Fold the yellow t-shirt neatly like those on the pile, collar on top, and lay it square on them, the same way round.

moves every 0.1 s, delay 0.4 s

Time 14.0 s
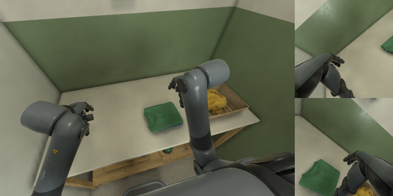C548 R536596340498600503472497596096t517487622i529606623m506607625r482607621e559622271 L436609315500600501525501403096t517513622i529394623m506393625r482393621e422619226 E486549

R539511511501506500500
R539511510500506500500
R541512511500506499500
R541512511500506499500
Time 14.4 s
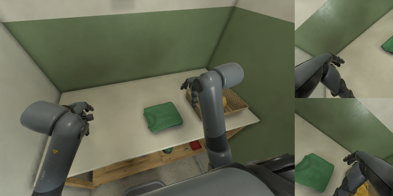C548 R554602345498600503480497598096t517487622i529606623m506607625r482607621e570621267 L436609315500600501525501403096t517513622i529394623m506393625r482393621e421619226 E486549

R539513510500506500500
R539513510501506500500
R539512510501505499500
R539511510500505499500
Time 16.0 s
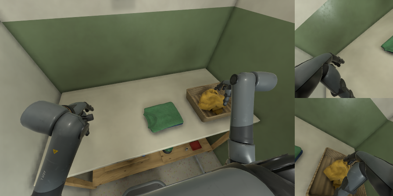C548 R605617360499600503505497600096t517487622i529606623m506607625r482607621e583617266 L436609315500600501525501403096t517513622i529394623m506393625r482393621e421619226 E486549

R533524513508498499500t500512500i499488500m500488500r501489500
R533525513508498499500t500511500i499488500m500488500r501488500
R531524513507498500500t500510500i499488500m500488500r501488500
R531524514507498500500t500507500i500496500m500493500r501493500
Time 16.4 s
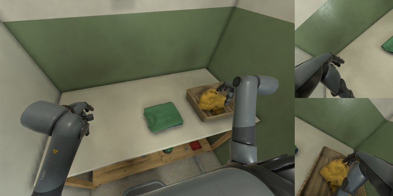C548 R610621362499600507504493600092t517492623i528600625m506602625r482602621e584617265 L436609315500600501525501403096t517513622i529394623m506393625r482393621e422619226 E486549

R531523515508498499500t500509500i500497500m500499500r500495500
R532524514508498499500t500501500i500498500m500498500r500498500
R529522512507498499500t500503500i500496500m500496500r500497500
R518513507t500506500i500496500m500496500
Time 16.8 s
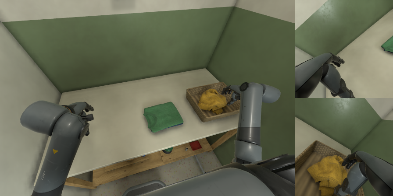C548 R626633369498598519500481598061t517507624i527584625m506585625r484585621e587615266 L436609315500600501525501403096t517513622i529394623m506393625r482393621e421619226 E486549

R506504503t501519498i499490499m500494499
Rt499500500i500499500m500499500r500499500
Rt500496500i500502500
hold
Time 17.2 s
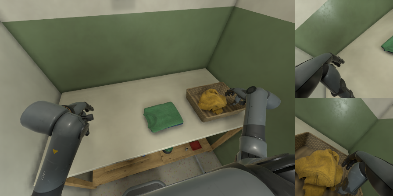C548 R639643375498596528497472596053t517511624i527581625m506582625r484582621e591612270 L436609315500600501525501403096t517513622i529394623m506393625r482393621e421619226 E486549

Rt500496500
R500505500
R499513500
R498519501
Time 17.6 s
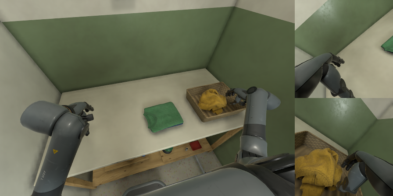C548 R639644376499596529497471596047t517516624i526579625m506579625r484580621e592611271 L436609315500600501525501403096t517513622i529394623m506393625r482393621e422619226 E486549

R497520501
R497520501
R498520501
R498520501
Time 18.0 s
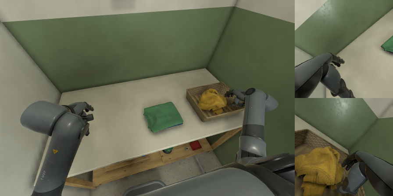C548 R639648376499596529497471596050t517514624i527580625m506580625r484580621e591611271 L436609315500600501525501403096t517513622i529394623m506393625r482393621e421619226 E486549

R497520501
R498516500
hold
R500501500
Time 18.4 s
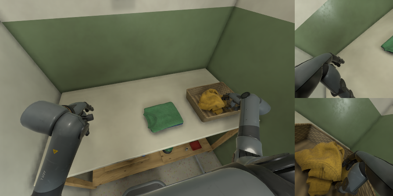C548 R638656376499596529497471596050t517514624i527580625m506580625r484580621e590612272 L436609315500600501525501403096t517513622i529394623m506393625r482393621e421619226 E486549

hold
hold
hold
Rt500505500i500496500m500495500r500495500
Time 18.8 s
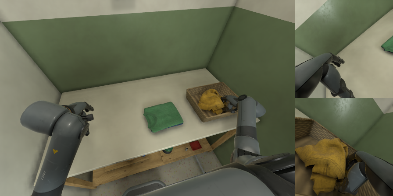C548 R637662376499596529497471596050t517514624i527580625m506580625r484580621e589612273 L436609315500600501525501403096t517513622i529394623m506393625r482393621e421619226 E486549

Ri500495500
Rt500505500m500495500r500495500
Rt500504500i500495500m500495500r500495500
Rt500504500i500495500m500495500r500495500
Rt500504500i500495500m500495500r500495500
Rt500504500i500495500m500495500r500495500
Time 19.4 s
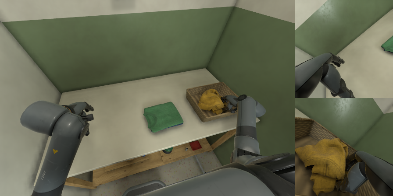C548 R637662376499596529497471596044t517517624i526577625m506576625r485577621e589612273 L436609315500600501525501403096t517513622i529394623m506393625r482393621e421619226 E486549

Rt500504500i500495500m500495500r500495500
Rt500504500i500495500m500495500r500494500
Rt500505500i500495500m500495500r500494500
Rt500505500i500495500m500495500r501494500
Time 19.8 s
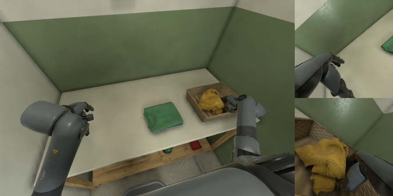C548 R637662376499596529497471596032t517522624i526571625m506570625r485571621e589612273 L436609315500600501525501403096t517513622i529394623m506393625r482393621e421619226 E486549

Rt500505500i500495500m500495500r501494500
Rt500505500i499495500m500495500r501494500
Rt500505500i499495500m500495500r501494500
Rt500505500i499494500m500495500r501494500
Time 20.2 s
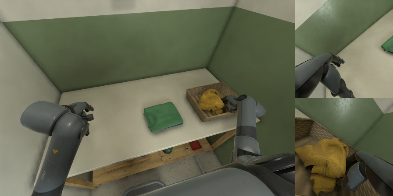C548 R637662376499596529497471596022t517526624i525565625m506564625r486564621e589612273 L436609315500600501525501403096t517513622i529394623m506393625r482393621e421619226 E486549

Rt500505500i499494500m500494500r501494500
Rt500505500i499494500m500494500r501494499
Rt500506500i499494500m500494500r501494499
Rt500506500i499493499m500494500r500495500
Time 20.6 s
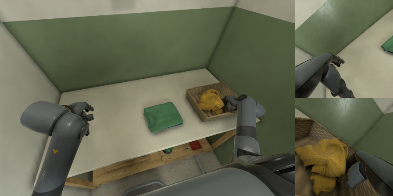C548 R637662376499596529497471596010t517532624i525559625m506558625r487557621e589612273 L436609315500600501525501403096t517513622i529394623m506393625r482393621e421619226 E486549

Rt500506500m500495500
Rt500508499
Rt501509498i499494498m500497499
Rt502516494i499489496m500495497
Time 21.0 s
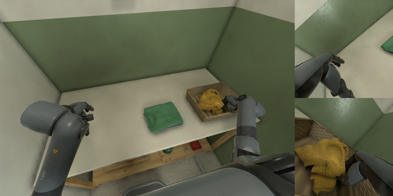C548 R637662376499596529497471596000t517537624i524554626m506551625r487550621e589612273 L436609315500600501525501403096t517513622i529394623m506393625r482393621e421619226 E486549

Rt503523491i499484494m500494496
Rt503525490i499483493m500494496
hold
Rt504523491m500496498
R500499500
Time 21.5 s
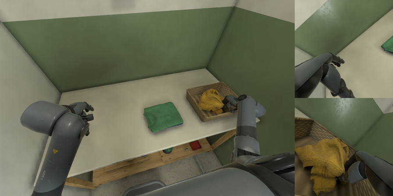C548 R637662376499596529497471596000t516538625i524553626m506547625r487547621e589612273 L436609315500600501525501403096t517513622i529394623m506393625r482393621e421619226 E486549

R499492500
R499485501
R498482501
R498481501
R498481501
R498480501501500500500e498501500
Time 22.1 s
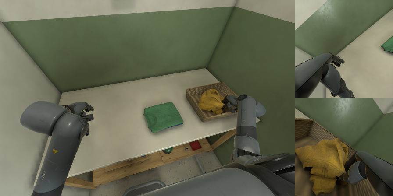C548 R637660376499596529497471596000t515540624i524552626m506545623r487547621e589612273 L436609315500600501525501403096t517513622i529394623m506393625r482393621e421619226 E486549

R496475501503500500500
R493469501505501500500
R492467500505501500500
R492466500505501500500
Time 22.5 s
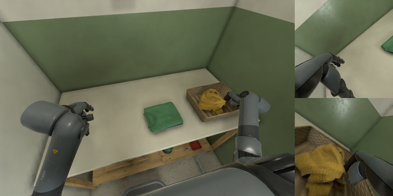C548 R636652377499596529497471596000t515540624i524552626m506545623r487547621e590612272 L436609315500600501525501403096t517513622i529394623m506393625r482393621e421619226 E486549

R493466501506501500500
R493467501506501500500
R492468501506501500500
R491468501506501500500
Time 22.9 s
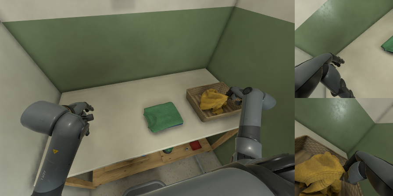C548 R634640377499594535498465594000t515540624i524552625m506545623r487547621e588614270 L436609315500600501525501403096t517513622i529394623m506393625r482393621e421619226 E486549

R492468501506501500500e495502503
R494468501506501501500
R493468501505501500500
R493468501505501500500
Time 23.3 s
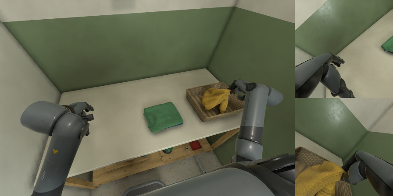C548 R631627378500591542499458591000t515540624i524552625m506545623r487547621e587615268 L436609315500600501525501403096t517513622i529394623m506393625r482393621e421619226 E486549

R494467501506501500500
R495466499507500500500
R496465498507500500500
R496465498507500499500
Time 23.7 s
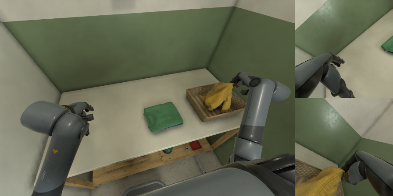C548 R627611378501586550501450586000t514540624i524552625m506545623r487547621e585615269 L436609315500600501525501403096t517513622i529394623m506393625r482393621e421619226 E486549

R495465498507500499500
R494465498507500500500e497499508
R494465499507501500500
R494466499507501500500
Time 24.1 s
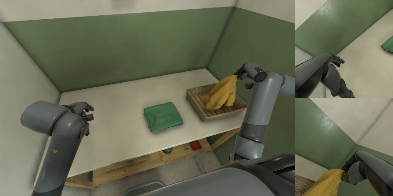C548 R625599379501582558502442582000t514540624i524552625m506545623r487547621e585615270 L436609315500600501525501403096t517513622i529394623m506393625r482393621e421619226 E486549

R495465499507500499500
R495465498507500499500
R495466498507500500500
R495466499507501500500
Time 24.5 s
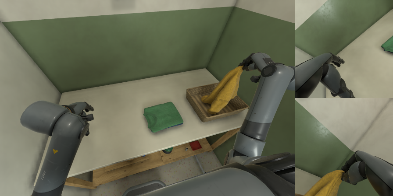C548 R623581378503574567502433574000t514540624i524552625m506545623r487547621e585614273 L436609315500600501525501403096t517513622i529394623m506393625r482393621e421619226 E486549

R495465499507501500500
R494465499507500499500
R494465499507500499500
R494465500507500500500e500492515
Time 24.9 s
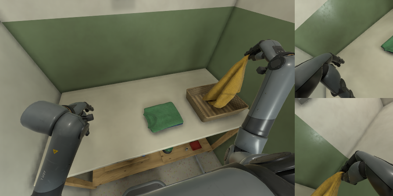C548 R620566378503567574502426567000t514541624i524552625m506545623r487547621e586612277 L436609315500600501525501403096t517513622i529394623m506393625r482393621e421619226 E486549

R495466499507501500500
R496466499507501499500
R495466499507500499500
R496468499507500500500
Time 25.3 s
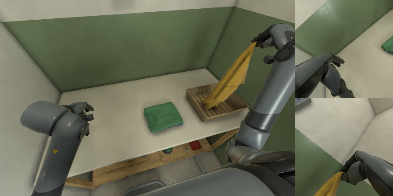C548 R618551378504559581501419559000t514541624i524552625m506545623r487547621e587609282 L436609315500600501525501403096t517513622i529394623m506393625r482393621e421619226 E486549

R497479499
hold
hold
hold
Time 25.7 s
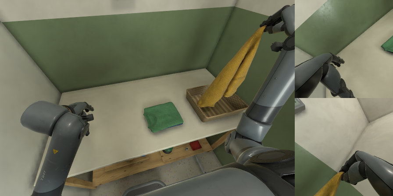C548 R616538378505551586501414551000t514541624i524552625m506545623r487547621e588605288 L436609315500600501525501403096t517513622i529394623m506393625r482393621e421619226 E486549

hold
hold
hold
hold
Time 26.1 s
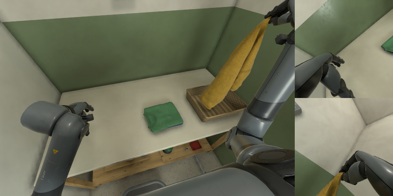C548 R615531378505547588502412547000t514541624i524552625m506545623r487547621e589603290 L436609315500600501525501403096t517513622i529394623m506393625r482393621e421619226 E486549

hold
hold
hold
hold
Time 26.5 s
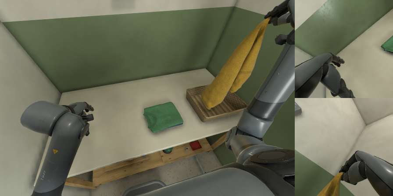C548 R615531378505547588502412547000t514541624i524552625m506545623r487547621e589603290 L436609315500600501525501403096t517513622i529394623m506393625r482393621e421619226 E486549

hold
hold
hold
hold
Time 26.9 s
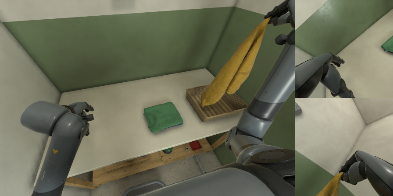C548 R615531378505547588502412547000t514541624i524552625m506545623r487547621e589603290 L436609315500600501525501403096t517513622i529394623m506393625r482393621e421619226 E486549

hold
hold
hold
hold
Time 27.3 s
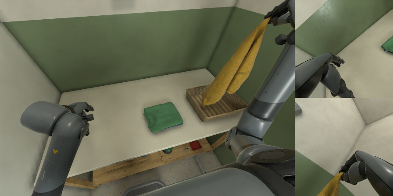C548 R615531378505547588502412547000t514541624i524552625m506545623r487547621e589603290 L436609315500600501525501403096t517513622i529394623m506393625r482393621e421619226 E486549

hold
hold
hold
hold
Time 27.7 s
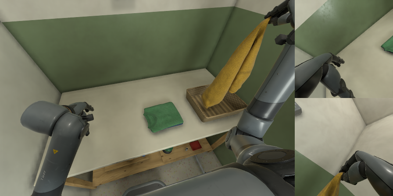C548 R615531378505547588502412547000t514541624i524552625m506545623r487547621e589603290 L436609315500600501525501403096t517513622i529394623m506393625r482393621e421619226 E486549

hold
hold
hold
hold
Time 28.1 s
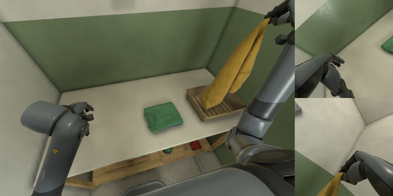C548 R615531378505547588502412547000t514541624i524552625m506545623r487547621e589603290 L436609315500600501525501403096t517513622i529394623m506393625r482393621e421619226 E486549

hold
hold
hold
hold
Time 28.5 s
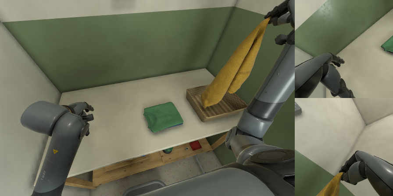C548 R615531378505547588502412547000t514541624i524552625m506545623r487547621e589603290 L436609315500600501525501403096t517513622i529394623m506393625r482393621e421619226 E486549

hold
hold
hold
hold
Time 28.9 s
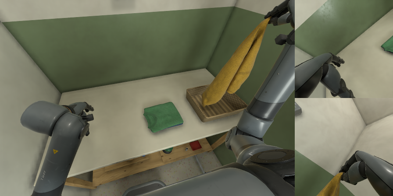C548 R615531378505547588502412547000t514541624i524552625m506545623r487547621e589603290 L436609315500600501525501403096t517513622i529394623m506393625r482393621e421619226 E486549

hold
hold
hold
hold
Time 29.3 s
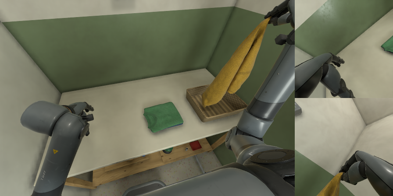C548 R615531378505547588502412547000t514541624i524552625m506545623r487547621e589603290 L436609315500600501525501403096t517513622i529394623m506393625r482393621e421619226 E486549

hold
hold
hold
hold
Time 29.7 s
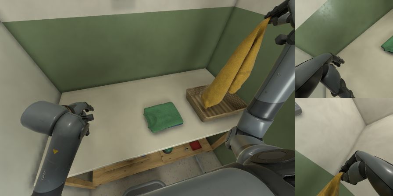C548 R615531378505547588502412547000t514541624i524552625m506545623r487547621e589603290 L436609315500600501525501403096t517513622i529394623m506393625r482393621e421619226 E486549

R498487498501499500500
R496475497502498500500
R495471497502498500500
R493474497502497500500
R483484496502495500500e500494508
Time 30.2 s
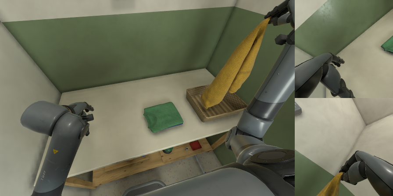C548 R615531378505547588502412547000t514541624i524552625m506545623r487547621e589603290 L436609315500600501525501403096t517513622i529394623m506393625r482393621e421619226 E486549

R473495495501493500500
R468499494500492500500
R469499494500492500500
R470498494500491500500
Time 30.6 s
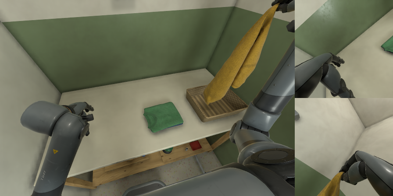C548 R613520377502544590500410544000t514541624i524552625m506545623r487547621e592597294 L436609315500600501525501403096t517513622i529394623m506393625r482393621e421619226 E486549

R470498494500491500500
R469499494500491500500
R468500494500491500500
R469499494500492500500e492502503
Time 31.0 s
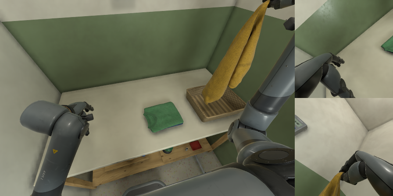C548 R601518374492544590495410543000t514541624i524552625m506545623r487547621e590598295 L436609315500600501525501403096t517513622i529394623m506393625r482393621e421619226 E486549

R469498494500492500500
R468497495500491500500
R468498495500491500500
R469498494500491500500
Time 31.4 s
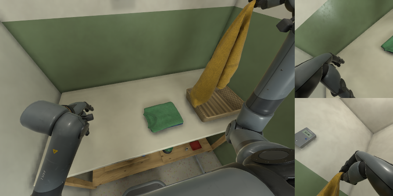C548 R589518371482543588490410542000t514541624i524552625m506545623r487547621e588600295 L436609315500600501525501403096t517513622i529394623m506393625r482393621e421619226 E486549

R469498494500491500500
R469499494500492500500
R468500493500492500500
R468499493500491500500
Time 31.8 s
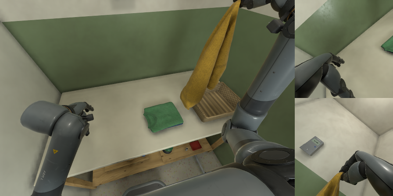C548 R575517369471543585484410541000t514541624i524552625m506545623r487547621e585600296 L436609315500600501525501403096t517513622i529394623m506393625r482393621e421619226 E486549

R469497494500491500500e491499507
R470498493500491500500
R470501492499492500500
R471502491499492500500
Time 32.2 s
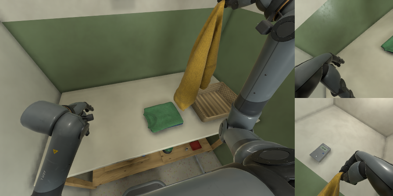C548 R559517365460544580479410538000t514541624i524552625m506545623r487547621e583601297 L436609315500600501526501403096t517513622i529394623m506393625r482393621e421619226 E486549

R471502491500492500500
R471502491500492500500
R470502492500492500500
R470501491500492500500
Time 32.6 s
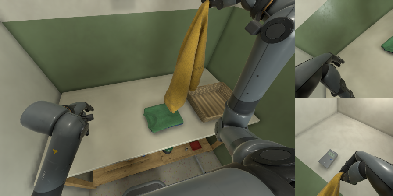C548 R546516362450544574474410535000t514541624i524552625m506545623r487547621e580601299 L436609315500600501525501403096t517513622i529394623m506393625r482393621e421619226 E486549

R470501491499491500500
R471502491499491499500e490500504
R471503491500492499500
R471502491500492500500
